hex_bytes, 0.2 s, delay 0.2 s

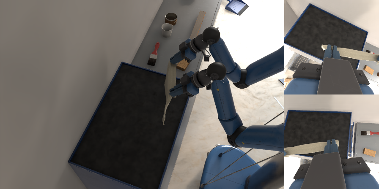R 148 972 835, -64 77 5, 8 0 100, 3. L 135 971 647, -68 73 6, 8 0 100, 7. Camera 2212, 0 84 55, 100 0 0

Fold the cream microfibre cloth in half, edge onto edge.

85780A9CD800800800FFF8407F89D980A7EB80AF09
